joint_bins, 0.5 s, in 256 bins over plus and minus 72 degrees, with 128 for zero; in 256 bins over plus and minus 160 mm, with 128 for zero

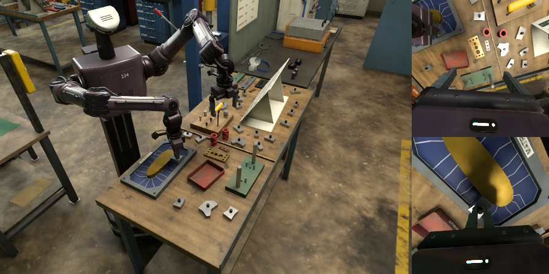R joints 103 -9 -109 81 -71 15 103, 425 114 917, 1 0 -100, -98 21 -1, 12. L joints -31 146 32 87 -78 46 123, 515 325 1150, 0 0 -100, 0 100 0, 110. Torso joints 728. Base. Camera 1314 -316 1826, -64 43 -63, 57 82 -2

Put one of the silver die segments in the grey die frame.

128 128 128 128 128 128 128 0 128 128 128 128 128 128 128 255 128 128 128 128
